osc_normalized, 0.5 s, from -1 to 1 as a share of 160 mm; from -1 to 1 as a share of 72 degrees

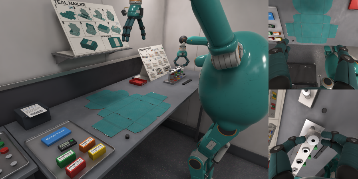R 438 -358 101, -2 -3 -100, -86 -50 3, 37, tips 0 -28 130, 12 27 131, -12 27 131. L 396 378 397, 1 1 -100, 0 -100 -1, 126, tips 0 75 145, 12 -74 147, -12 -74 147. Base. Camera -129 1036 461, 58 -72 -38, -78 -63 0

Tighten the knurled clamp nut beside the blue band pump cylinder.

[0.000, 0.000, 0.000, 0.016, 0.025, 0.826, 0.41, 0.000, 0.000, 0.000, 0.000, 0.000, 0.000, 0.000, 0.000, 0.000, 0.000, 0.000, 0.000, 0.000, 0.000, 0.000, -1.00, 0.000, 0.000, 0.000, 0.000, 0.000, 0.000, 0.000, 0.000, 0.000, 0.000, 0.000, 0.000]
